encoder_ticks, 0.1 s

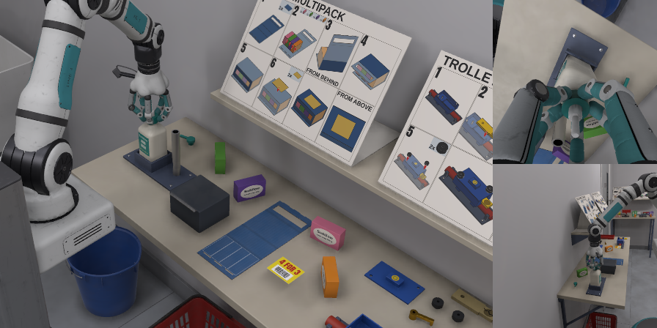R joints -23 29 103 0 48 54, 549 213 167, 0 0 -100, 86 -51 0, 29, tips 0 -20 146, 20 -8 146, 16 17 146, -11 21 145, -21 -5 146. Torso joints 784. Base. Camera -532 -1069 1238, 61 52 -59, 67 -74 4
1782,2377,3222,2052,2590,2663,29,0,-20,146,20,-8,146,16,17,146,-11,21,145,-21,-5,146,784,0,0,2048

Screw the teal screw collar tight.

1782,2376,3222,2052,2591,2681,14,0,-6,138,4,5,136,-5,3,133,-4,1,134,-3,-5,138,784,0,0,2048
